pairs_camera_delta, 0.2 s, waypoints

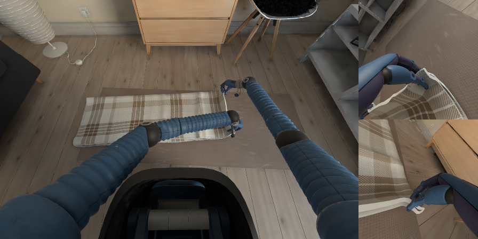R 385 -237 1077, -7 34 94, -70 -69 20, 13, tips 15 22 146, 22 48 141, 6 51 141, -11 48 138. L 381 80 932, -10 43 90, -98 12 -17, 10, tips 14 -29 145, 22 -56 140, 6 -52 143, -11 -51 138. Camera 980, 0 -41 -91

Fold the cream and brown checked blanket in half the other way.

R: position x=-5 y=-4 z=-16 rotation rx=-0.2 ry=-0.4 rz=+0.1 grip=-13 thumb thumb_x=+0 thumb_y=+6 thumb_z=+0 index index_x=-1 index_y=-5 index_z=-1 middle middle_x=+0 middle_y=-4 middle_z=+0 ring ring_x=+0 ring_y=-4 ring_z=+0 | L: position x=-4 y=-4 z=-17 rotation rx=-0.4 ry=-0.2 rz=+0.1 grip=-10 thumb thumb_x=+3 thumb_y=-34 thumb_z=-6 index index_x=-1 index_y=+12 index_z=-5 middle middle_x=+0 middle_y=+16 middle_z=-7 ring ring_x=+0 ring_y=+2 ring_z=-1
